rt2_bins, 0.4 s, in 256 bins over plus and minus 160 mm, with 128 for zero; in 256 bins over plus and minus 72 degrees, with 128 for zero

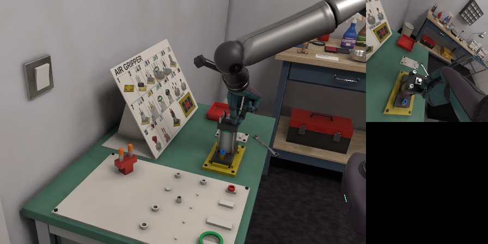R 471 -16 151, 0 1 -100, -29 -96 -1, 0, tips 15 39 124, 24 55 126, 6 53 125, -10 40 61, -21 40 55. Base. Camera 345 881 588, 27 -85 -46, -94 -33 6

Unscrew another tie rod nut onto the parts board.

0 127 128 128 128 128 202 255 128 131 128 128 126 128 128 126 127 128 129 126 128 129 126 128 128 128
